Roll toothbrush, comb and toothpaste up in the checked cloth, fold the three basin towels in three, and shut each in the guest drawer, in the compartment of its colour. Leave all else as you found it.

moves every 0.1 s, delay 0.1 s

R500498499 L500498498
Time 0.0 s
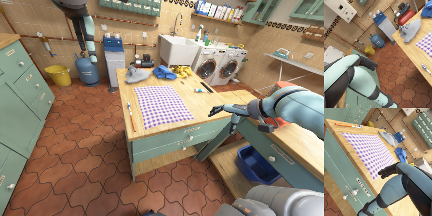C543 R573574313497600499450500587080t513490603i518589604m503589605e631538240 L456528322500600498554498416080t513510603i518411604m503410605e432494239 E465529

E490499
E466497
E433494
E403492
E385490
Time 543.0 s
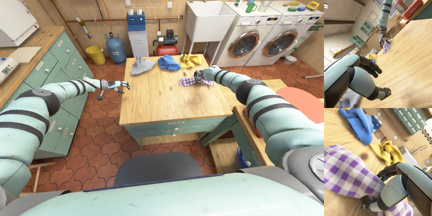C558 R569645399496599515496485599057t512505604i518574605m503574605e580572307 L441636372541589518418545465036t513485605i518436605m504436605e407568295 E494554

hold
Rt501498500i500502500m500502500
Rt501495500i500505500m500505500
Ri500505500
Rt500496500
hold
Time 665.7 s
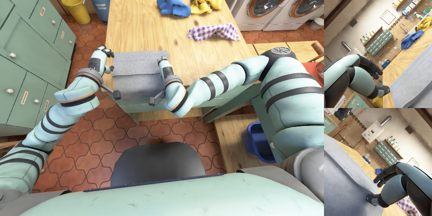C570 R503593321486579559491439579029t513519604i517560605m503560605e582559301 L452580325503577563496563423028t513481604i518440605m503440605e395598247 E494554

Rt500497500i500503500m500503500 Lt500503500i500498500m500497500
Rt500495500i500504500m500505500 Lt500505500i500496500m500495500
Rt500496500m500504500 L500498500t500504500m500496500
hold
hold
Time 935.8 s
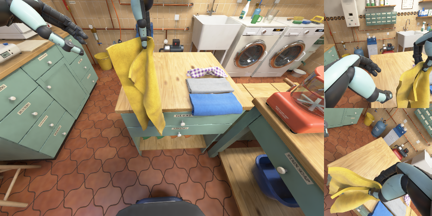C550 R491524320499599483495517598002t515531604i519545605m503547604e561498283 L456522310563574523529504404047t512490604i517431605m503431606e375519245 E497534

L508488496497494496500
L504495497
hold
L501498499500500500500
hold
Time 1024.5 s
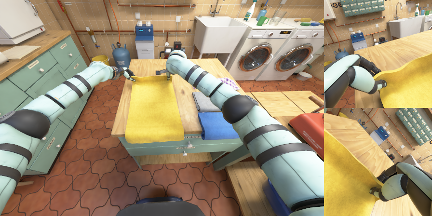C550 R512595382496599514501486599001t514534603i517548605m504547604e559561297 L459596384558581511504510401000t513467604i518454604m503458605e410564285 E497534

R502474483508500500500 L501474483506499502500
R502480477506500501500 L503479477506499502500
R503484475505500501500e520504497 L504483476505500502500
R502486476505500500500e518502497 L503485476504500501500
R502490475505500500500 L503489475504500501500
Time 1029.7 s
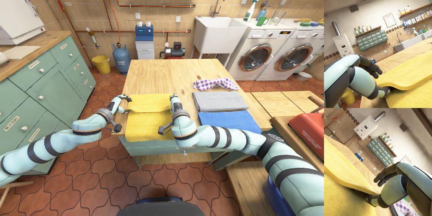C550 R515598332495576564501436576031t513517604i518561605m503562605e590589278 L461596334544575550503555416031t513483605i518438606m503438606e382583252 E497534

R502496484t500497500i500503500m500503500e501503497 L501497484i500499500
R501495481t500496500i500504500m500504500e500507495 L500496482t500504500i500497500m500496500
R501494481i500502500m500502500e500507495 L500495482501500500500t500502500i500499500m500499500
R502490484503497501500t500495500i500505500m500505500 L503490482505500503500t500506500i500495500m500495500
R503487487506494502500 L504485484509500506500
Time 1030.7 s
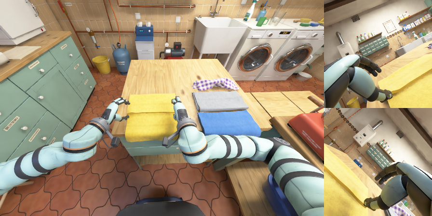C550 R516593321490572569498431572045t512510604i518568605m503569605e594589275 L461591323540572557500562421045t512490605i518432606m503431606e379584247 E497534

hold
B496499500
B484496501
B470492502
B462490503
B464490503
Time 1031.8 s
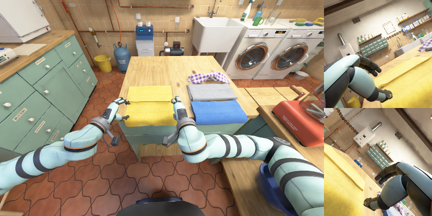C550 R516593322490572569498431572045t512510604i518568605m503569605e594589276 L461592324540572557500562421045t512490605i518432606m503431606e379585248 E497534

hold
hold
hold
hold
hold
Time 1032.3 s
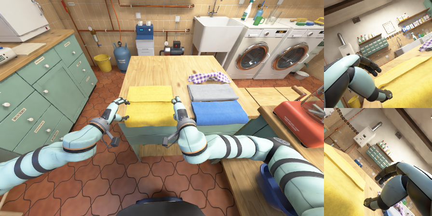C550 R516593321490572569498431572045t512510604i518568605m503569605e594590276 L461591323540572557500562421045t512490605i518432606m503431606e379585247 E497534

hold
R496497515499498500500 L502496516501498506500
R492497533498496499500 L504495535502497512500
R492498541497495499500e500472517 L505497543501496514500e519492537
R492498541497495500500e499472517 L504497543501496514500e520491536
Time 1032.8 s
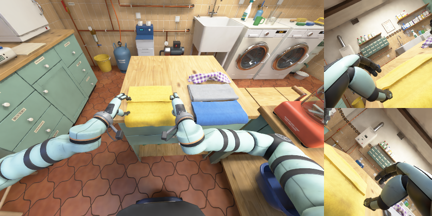C550 R514593329489573567496432573045t513510604i518568605m503569605e594586279 L462590331532574559496563422046t512490605i518432606m503431606e383584254 E497534

R492496540498495500500e495476515 L504496540502496514500e521492532
R491496539498495500500e492480514 L504498537502496513500e521493528
R494501533e492487510 L501504531502498509500e517496519
R499508524 L499510524e511500510
R500509513 L499510513
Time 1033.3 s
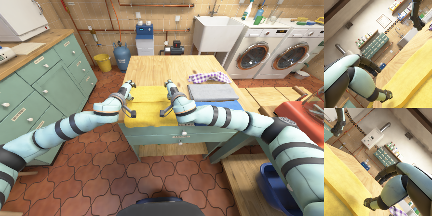C550 R510593350484576563490435576045t513510604i518568605m503569605e591574286 L463591352510577562486563424046t512490605i518432606m503431606e393580269 E497534

R500507503 L499507504
R500506499 L500505500
R500505500 L501504499500499500500
R500502502 L500502502
R500500505 L499500506
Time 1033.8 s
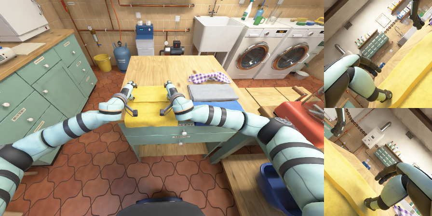C550 R510598354484576563489435575045t513511604i518568605m503569605e590576286 L463595356510577563487563424045t512490605i518432606m503431606e395582269 E497534

R500500508 L500499507
R500500509t500499500 L501499507
R500499509 L500499508
R500497508500500500500 L500497508
R500490503t500498501 L500490504
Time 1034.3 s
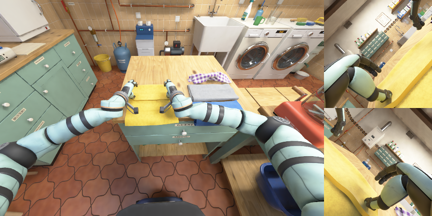C550 R510598359484576563489435576045t513511604i518568605m503569605e588575287 L463596361509578562487563424045t512490605i518432606m503431606e397581271 E497534

R500483498 L500484500
R500486497 L500487498
hold
Rt500501499 L500497498
L500498499
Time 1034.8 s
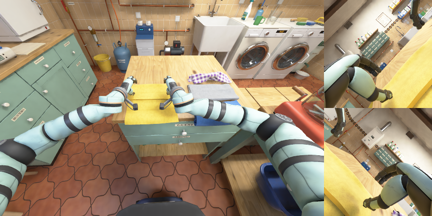C550 R510594359484576563489435576047t513509605i518568605m503569605e588573288 L463591361509577563487563424045t512490605i518432606m503431606e397579272 E497534

Le499496502
Re499496502
hold
hold
R503495482503498501500t500499500i500501500m500501500 L498496482503502499500i500499500m500499500
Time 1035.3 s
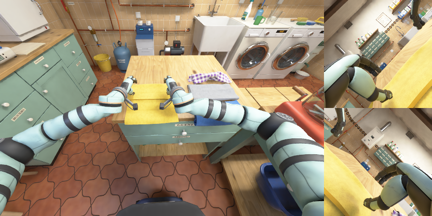C550 R510594359484576563489435576045t513510604i518568605m503569605e588572288 L463591361509577563487563424045t512490605i518432606m503431606e396578272 E497534

R505491465507497502500 L497493466507503498500t500501500i500498500
R506491460508497502500e519510486 L499490461508504498500
R506492461508496502500t500498500i500502500m500502500e518508486 L501491461508504498500t500502500m500498500
R507494462508496503500e518509485 L501493462508504498500
R507496463508497503500e516510485 L501494463508503498500i500499500
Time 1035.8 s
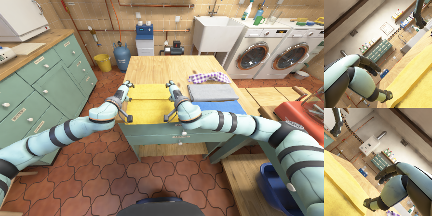C550 R512591344478568570487427567047t513509604i518569605m503570605e597576282 L462588346515570570485572432048t512491605i518430606m503430606e389582263 E497534

R505497464507497502500 L500496464507503498500
R502499464506497501500 L500499464506503499500e490507477
R502501464505498501500 L501501463506503499500e492508477
R503502465505498502500t500499500i500501500m500501500 L503502462505502498500t500501500i500499500m500499500e494510477
R503502465505498502500 L504501462505502498500
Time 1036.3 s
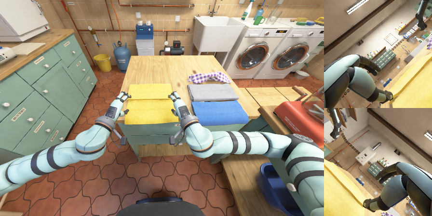C550 R514590324472558576487419557050t513508604i518571605m503571605e603582274 L462587326521560577483580443050t512492605i518429606m503429606e382587249 E497534

R503505465505498501500 L504502463505503499500
R502514473504498501500e504512486 L503513470
R501524482e502511489 L502524479502500500500
R500528486500500500500e499514488 L501530484501500500500
R499527488e498514489 L501530487
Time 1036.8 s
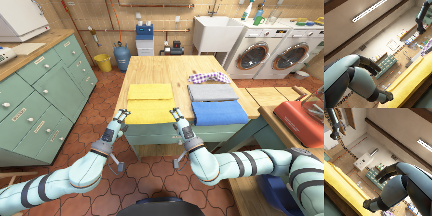C550 R515597309468552579487415551051t512507604i518571605m503572605e606590266 L463593310524554580483584449051t512493605i518429606m503428606e381594236 E497534

R499521497e498507495 L501522498
R499515509 L500514510
R500512515 L499512516
R501511515 L499511517e503501510
R500505514 L499505515e503499512
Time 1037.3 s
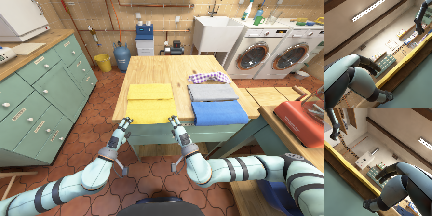C550 R514608310468552579487415551051t512507604i518571605m503572605e605593263 L463605311525554580483584449052t512493605i518429606m503428606e383598233 E497534

R499500514 L500500513e503499511
R499498513 L500498513
R499498512 L500498512
R500498507 L500498507
hold
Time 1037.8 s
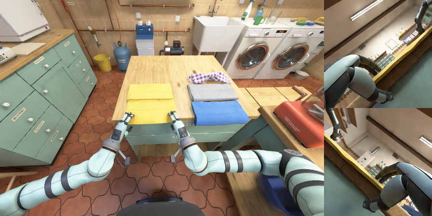C550 R514610318468552579487415551051t512507604i518571605m503572605e603592266 L463607319525554580483584449052t512493605i518429606m503428606e384597238 E497534

R500499499
hold
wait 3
L499499499
hold
R500498499
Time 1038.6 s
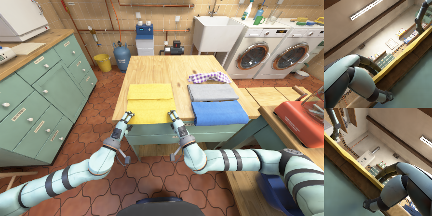C550 R514610319468552579487415551051t512507604i518571605m503572605e603592266 L463607320525554580483584448052t512493605i518429606m503428606e384597238 E497534

hold
hold
R501497499t500503500i500499500 L500497498i500499500
R501496498t500507500i500496500m500498500 L500496497t500496500i500502500m500502500
R501495497t500503500i500498500 L500496497t500499500i500501500
R501495497t500505500i500495500m500495500 L500497497t500493500i500506500m500505500
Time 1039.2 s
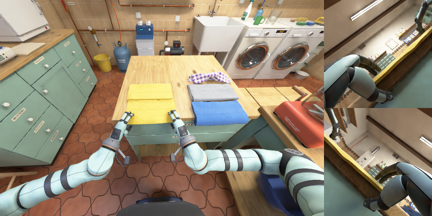C550 R514609318468552579487415551047t513511604i518570605m503571605e604591266 L463606319525554580483584448050t512492605i518429606m503429606e384597238 E497534

R500496498t500504500i500495500m500495500 L500497497t500496500i500509500m500505500
R500496498i500495500m500493500 L500497498t500494500i500506500m500507500
R500496498t500504500i500495500 L501496498i500506500
R501497498t500506500i500495500m500493500 L501496498t500494500i500507500m500506500
R501497497t500503500i500495500 L500496498t500496500m500506500
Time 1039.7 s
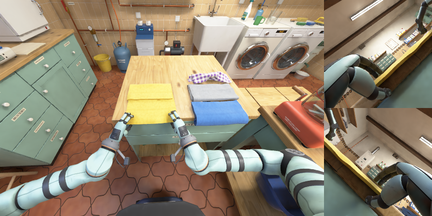C550 R514608318468552579487415551035t513516604i518563605m503563605e604591266 L463605318525554580483584448035t513485605i518438606m503437606e384597237 E497534

Rt500505500i500493500m500493500e500497503 L500496498t500494500i500507500m500506500
R500497498t500508500i500495500 L500496498t500495500i500506500m500506500
R500496498t500506500i500493500m500493500 L500496497t500493500i500507500m500506500
R500496497t500509500i500495500 L500496497i500506500m500506500
R500496497t500503500i500495500m500495500 L501496498t500495500i500507500m500506500
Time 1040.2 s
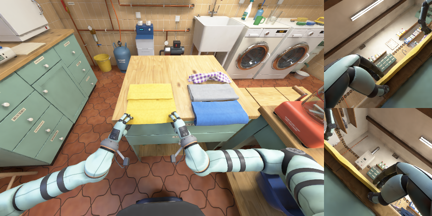C550 R514607317468552579487415551017t513524604i518555605m503554605e604590266 L463604317525554580483584448018t513478605i518448606m503445606e383596237 E497534

R500496498t500503500i500495500m500495500 L501497498t500494499i500507499m500506499
R500497498t500503500i500495500m500495500 L500497498t500494499i500508499m500506499
R500497498t500504500i500494500m500495500 L500497498t500494500i500507499m500506500
Ri500494500m500495500 Li500506499m500505500
Rt500504500i500494500m500495500 Lt500496500i500506498m500505500
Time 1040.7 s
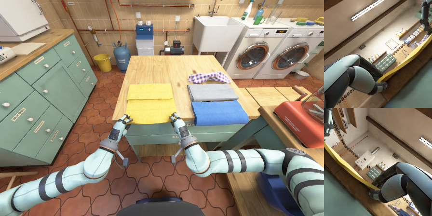C550 R514606316468552579487415551005t513530604i518547606m503547605e604590266 L463603317525554580483584448004t513471605i518456606m503453606e383596237 E497534

Rt500504500i500493499m500495500 Lt500493499m500507499
Rt500505500i500493498m500494500 Lt500496499m500507499
Rt500507500i500493498m500494500 Li499501500
Rt500505498i499494498m500497498 Lt501489497i498506498m501505497
Rt501513496i498490496m501494497 Lt501482494i498510496m501507495
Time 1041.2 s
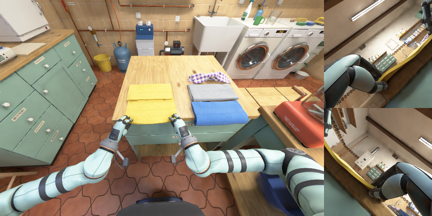C550 R514606316468552579487415551001t513530606i519544606m503543607e604590267 L463603317525554580483584449003t513472606i519457606m503456607e383596237 E497534

Rt502520493i497485494m501491495 Lt502478492i498513494m501508495
Rt502523492i498484493
Rm501491496
hold
hold
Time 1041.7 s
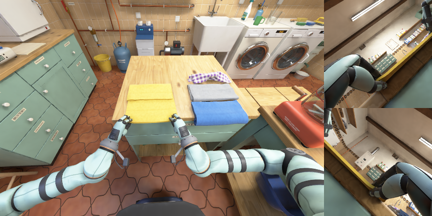C550 R514606316468552579487415551000t512531606i517543606m504543607e604590267 L463603317525554580483584449001t512470605i515457606m503455607e383596237 E497534

hold
R500489501499500500500 L500488502499500500500e497493508
R500477504497501499500 L499475505497499501500e496486515
R500469510492502497500 L499467510492498502500e496481524
R500467513488502496500 L499464514488497503500e498476532
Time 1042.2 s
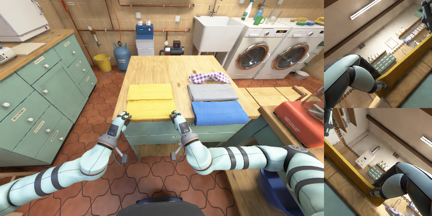C550 R514599318470556577486417554000t512531606i517543606m505542607e604588268 L463596319523557578483582445001t512470605i515457606m503456606e382593240 E497534

R500471516487502495500 L500470516487498504500
R500476518488502495500 L501478518487498504500
R500479518488502496500 L500481518487497504500i501513495
R501480517488502496500e494475517 L499481516488498503500
R501487510493501497500 L500487509492499502500
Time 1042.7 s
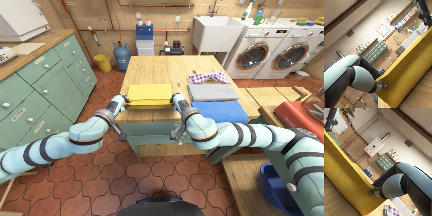C550 R514586326477575562483434573000t512531606i517543606m505542607e602577278 L463584328515576563481565426001t512470605i516457606m503456606e384581257 E497534

R501494502
hold
hold
hold
R499494512494501498500 L499494511494498501500
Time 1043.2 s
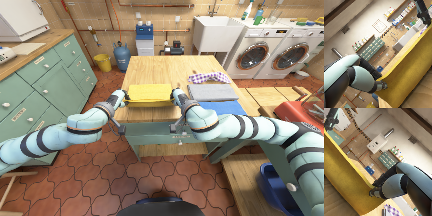C550 R514584328479578559482437576000t512531606i517543606m505542607e601573280 L463582330514579559480561423001t512471605i516458605m503457606e385577261 E497534

R498489524488502496500 L498489523488497503500
R499487528486503496500 L497487527486497503500
R499488527486503496500 L497487527486497503500
R498491526486502496500e485478514 L498491527486497503500e514477522
R498495525487502496500e484481513 L498496526487498502500
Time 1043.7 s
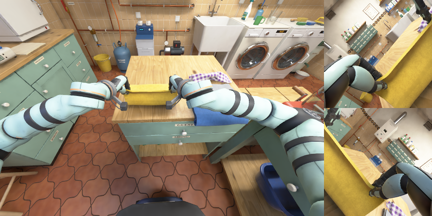C550 R513579340486590541481457589000t512531606i517542606m505542607e595564287 L462577342507591540481541411001t512471605i516458605m503457606e390568271 E497534

R497497526488503497500e481486512 L497498527487498502500
R497500527488503497500 L496500528487497503500
R498503526488502497500 L497502527488497502500
R499507524489502497500 L498507525489497502500
R499510525489502497500 L498510524489497502500
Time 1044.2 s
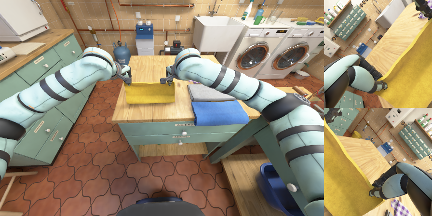C550 R512580353493598517483481597000t512531606i517542605m505542607e585556293 L461578356502599517484517403001t512471605i516458605m503457606e399560281 E497534

R498511525489502497500 L498512523489498502500
R498514522491502498500 L497515520491498501500
R500517519493502498500 L496517518492498501500
R501518517493502498500 L497519517493498502500
R501519517493502498500 L498519516493498502500
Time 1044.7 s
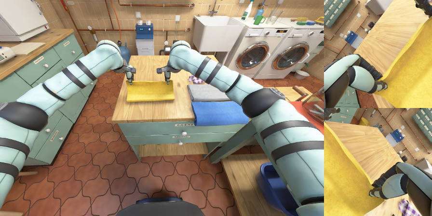C550 R511587365497600498486501599000t512531606i517542605m505542607e572555297 L460587367499600497487497401001t512471605i516459605m503457606e411558288 E497534

R500521516494501498500 L497521518493498501500
R500520514495501498500 L497522518494498501500
R501513508497501498500 L498514510497498501500
R501504502 L498505502
hold
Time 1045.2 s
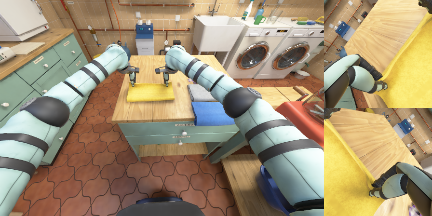C550 R510596372499599488487512598000t512531606i517542605m505542607e558556298 L460596375498599486489486402001t512471605i516459605m503457606e424558291 E497534

hold
hold
R502499501501500500500t503521492 L498501500501500501500
R501499503502500501500t502517494i500489496m499494497 L498500502503500500500t502483494i501508496m501505497
R501499503503501501500t501506497i501500499m499503498 L498500502503499500500t501494498i502497500m500497499
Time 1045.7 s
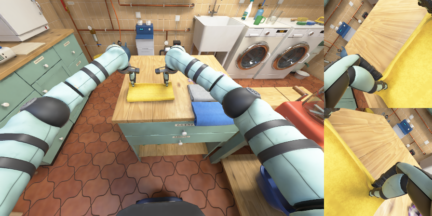C550 R510596373499599489487511599000t512531606i517542605m505542607e557556298 L460596376498599488489487401001t512471605i516459605m503457606e424558292 E497534

R501499503503501500500t501504499i500501500m499502499 L498500502503499500500t501496499i501496500
R501499503503500500500t500499499i499511501m500508499 L499500502503500500500t500502499i500490500m500492499
R500499503503500500500t501504498i499506500m500502499 L499499501503500500500t499500499i500495500m500496500
R500499503503500501500t501499498i499510498m500506499 L500499501503500500500t499506499i500490499m500492500
R500498502503500501500t501492499i499511498m500509500 L500499502503500500500t500510500i500490500m500490501
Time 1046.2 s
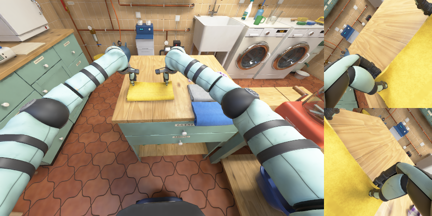C550 R510597376498600494488506599003t512531605i518548606m504547605e557556298 L459596378498600493490493401008t513471604i518450605m503450605e423559291 E497534

R501498502502500500500t500484500i500514500m500514501 L501499503t500513500i500488500m500488500
R500499503m500512501 L501499504
R500499503m500508500 L500498504
R500497502t500499500i501500500m500501499 L499497502t500501500i500501500m500499500
R501490497t500497500i500502500m500503499 L500491496t500503500i500498500m500498500
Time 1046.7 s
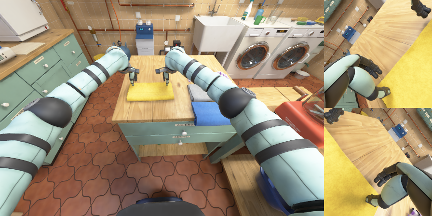C550 R510597379498600496488503599032t512517604i518562605m503562606e554556298 L459596381498600495490495401033t513483604i518437605m503438605e425559292 E497534

R501482491t500499500m500502500 L501484491m500498500
R501479487t500496500i500504500m500504500 L501481489t500504500i500496500m500497500
R501480487 L500482489
R502487491 L500489493m500498500
L500495497
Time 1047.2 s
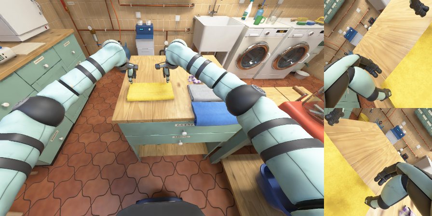C550 R510589375498600497488503599038t512514604i518565605m503565605e559553298 L459589377498600495490495401039t512487604i518435605m503435605e421557291 E497534

hold
hold
hold
hold
R500498497 L501498497
R500498497 L501497497
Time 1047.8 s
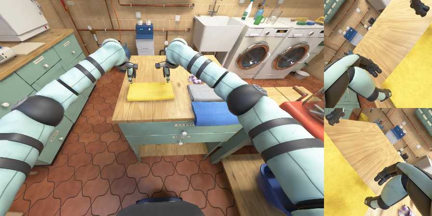C550 R510588374498600496488503599039t512513604i518565605m503565605e560553298 L459589377498600495490495401040t512487604i518434605m503434605e421557291 E497534

hold
hold
hold
R500503490502500501500t500498500i500502500m500502500 L502504491502500500500t500501500i500498500m500499500
R498509482504500501500t500497500i500503500m500503500 L504510482504500500500t500503500i500497500m500497500
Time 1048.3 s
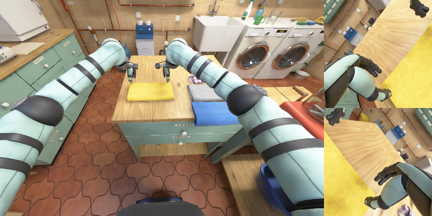C550 R510588374497600497488503599039t512513604i518565605m503565605e560553298 L459589376498600496490495401040t512487604i518434605m503434605e421557291 E497534

R497512479505500501500e518511497 L504512479505500500500
R496513481504500501500e514510497 L504511481504500499500
R498512487 L503509487502500499500
R501510494 L501509494
R501507497 L501507497
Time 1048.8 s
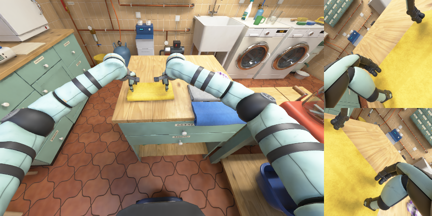C550 R508596366496600504488496599045t512510604i518568605m503568605e570559297 L461595368499600503490503401045t512490604i518432605m503431605e412564287 E497534

R500506495 L501506495
R500503488 L501503489
R501500481 L501500483
R501499478 L501499479e489500495
R501499478 L501499478
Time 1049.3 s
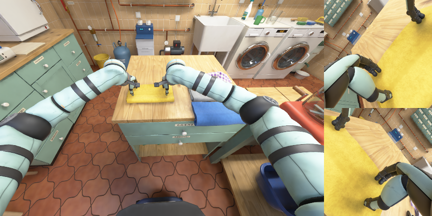C550 R508599360496600504488496599045t512511604i518568605m503568605e573561296 L461598363499600503490503401046t512490604i518432605m503431605e409566285 E497534

R502499478t501499500 L501499479t501500500
R502499479 L501499480
R501499479 L500499480
R500500478t500498500 L501498480
R501500479t500498501 L501498480t500501501
